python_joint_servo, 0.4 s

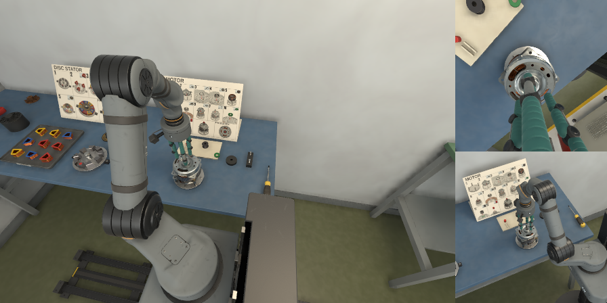R joints 25 61 26 113 -12 48 -6, 230 -404 156, 0 0 -100, -100 3 0, 48. Torso joints 855. Base. Camera -46 92 816, 12 -64 -76, -98 -18 0
arm.servo_j([0.432, 1.058, 0.461, 1.964, -0.217, 0.832, -0.111])
arm.gripper.move(0.048)
torso.move(0.855)
base.move(0.000, 0.000, 0.000)

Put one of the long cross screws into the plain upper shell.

arm.servo_j([0.558, 1.047, 0.413, 1.875, -0.270, 1.000, -0.177])
arm.gripper.move(0.022)
